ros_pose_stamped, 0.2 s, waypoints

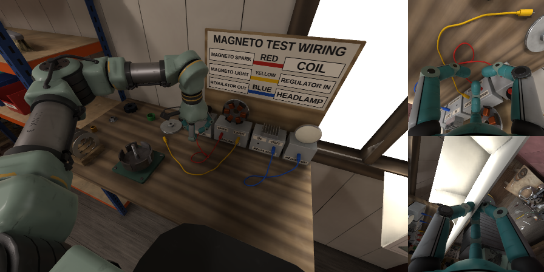R 389 -524 322, 0 0 -100, -100 2 0, 0, tips 0 -11 146, 4 2 146, -5 2 145. L 515 236 105, 10 2 -100, 26 97 4, 23, tips 0 20 132, 17 -10 132, -17 -10 132. Base. Head 23 42. Camera 103 31 507, 69 29 -67, 38 -92 0
right_pose: {position: {x: 0.3889, y: -0.5242, z: 0.3223}, orientation: {x: 0.700, y: -0.714, z: -0.002, w: 0.001}}
right_gripper: {position: 0.0000}
right_thumb: {thumb_x: 0.0000, thumb_y: -0.0108, thumb_z: 0.1457}
right_index: {index_x: 0.0044, index_y: 0.0022, index_z: 0.1457}
right_middle: {middle_x: -0.0050, middle_y: 0.0023, middle_z: 0.1453}
left_pose: {position: {x: 0.5146, y: 0.2363, z: 0.1046}, orientation: {x: 0.130, y: 0.990, z: 0.015, w: 0.047}}
left_gripper: {position: 0.0233}
left_thumb: {thumb_x: 0.0000, thumb_y: 0.0202, thumb_z: 0.1320}
left_index: {index_x: 0.0167, index_y: -0.0098, index_z: 0.1316}
left_middle: {middle_x: -0.0168, middle_y: -0.0098, middle_z: 0.1315}
base: {forward: 0.0000, left: 0.0000, turn_left: 0.000}
head: {pan: 0.395, tilt: 0.728}

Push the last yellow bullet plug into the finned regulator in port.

right_pose: {position: {x: 0.3883, y: -0.5231, z: 0.3238}, orientation: {x: 0.702, y: -0.712, z: 0.001, w: 0.000}}
right_gripper: {position: 0.0329}
right_thumb: {thumb_x: 0.0000, thumb_y: 0.0146, thumb_z: 0.1287}
right_index: {index_x: -0.0266, index_y: -0.0157, index_z: 0.1156}
right_middle: {middle_x: 0.0247, middle_y: -0.0145, middle_z: 0.1165}
left_pose: {position: {x: 0.5131, y: 0.3440, z: 0.1246}, orientation: {x: -0.072, y: 0.997, z: 0.008, w: 0.010}}
left_gripper: {position: 0.0226}
left_thumb: {thumb_x: 0.0000, thumb_y: 0.0192, thumb_z: 0.1331}
left_index: {index_x: 0.0174, index_y: -0.0098, index_z: 0.1328}
left_middle: {middle_x: -0.0166, middle_y: -0.0098, middle_z: 0.1330}
base: {forward: -0.0001, left: 0.0000, turn_left: 0.000}
head: {pan: 0.393, tilt: 0.727}
